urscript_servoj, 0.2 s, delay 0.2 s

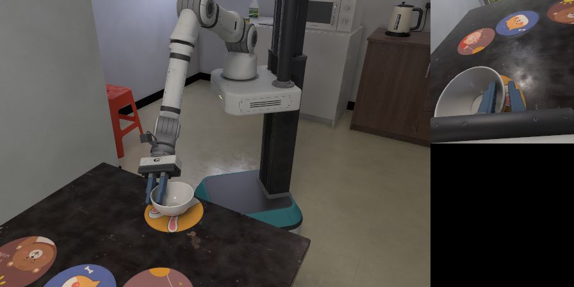R joints -51 62 92 149 35 32, 477 620 786, 27 81 -52, 86 -44 -24, 19. Torso joints 491. Camera 478 1350 1358, -19 -85 -49, -97 22 0
servoj([-0.8894, 1.0751, 1.6115, 2.5935, 0.6086, 0.5548])
rq_move(210)
set_torso([0.491])

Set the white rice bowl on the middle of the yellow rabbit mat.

servoj([-0.8899, 1.0753, 1.6137, 2.5978, 0.6091, 0.5452])
rq_move(151)
